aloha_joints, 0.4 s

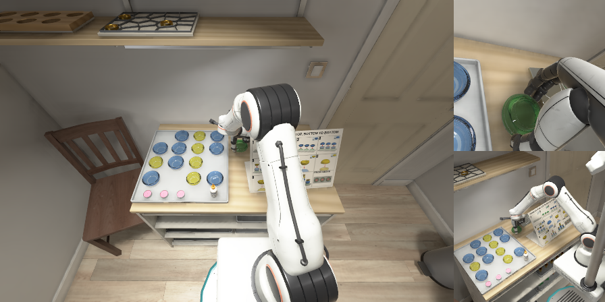R joints -16 41 99 -75 39 100, 713 78 46, 1 -1 -100, 77 -64 1, 80, tips 22 16 177, 34 118 178, 9 117 178, -14 61 80, -31 60 72. Torso joints 586. Base. Head 0 50. Camera 19 157 828, 64 0 -77, 0 -100 0
[-0.271, 0.717, 1.733, -1.308, 0.686, 1.738, 0.59, 0.022, 0.016, 0.177, 0.034, 0.118, 0.178, 0.009, 0.117, 0.178, -0.014, 0.061, 0.080, -0.031, 0.060, 0.072, 0.586, 0.000, 0.000, 0.000, -0.001, 0.881]

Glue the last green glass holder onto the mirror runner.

[-0.184, 0.706, 1.680, -1.239, 0.646, 1.577, 0.48, 0.022, 0.029, 0.176, 0.033, 0.112, 0.177, 0.009, 0.111, 0.177, -0.014, 0.062, 0.079, -0.031, 0.059, 0.072, 0.586, 0.000, 0.000, 0.000, -0.002, 0.881]
